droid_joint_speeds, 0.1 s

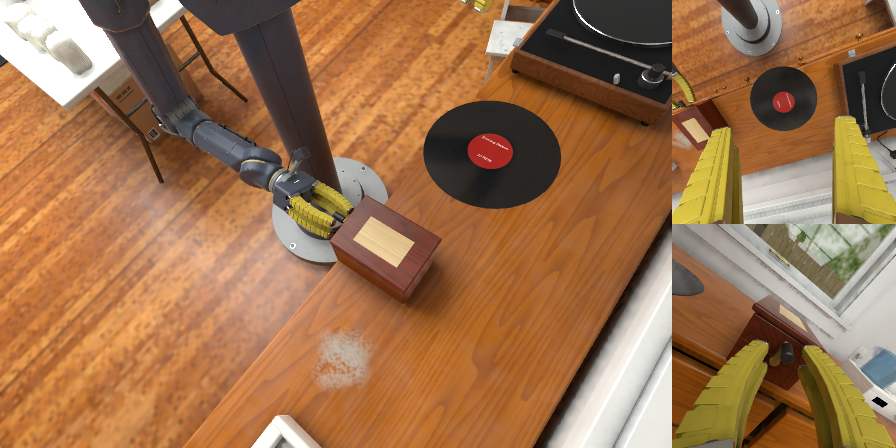R joints -13 9 -21 116 12 -11 148, 503 -71 66, 92 40 0, 35 -79 50, 41. L joints 90 61 -66 129 -128 138 -153, 422 317 363, 0 0 -100, -17 99 0, 110. Camera 864 -138 790, -44 7 -89, 45 88 -15

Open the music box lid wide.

[-0.29, 0.10, 0.03, 0.20, -0.07, 0.16, -0.15, 0.52, 0.00, 0.00, 0.00, 0.00, 0.00, 0.00, 0.00, 0.00]
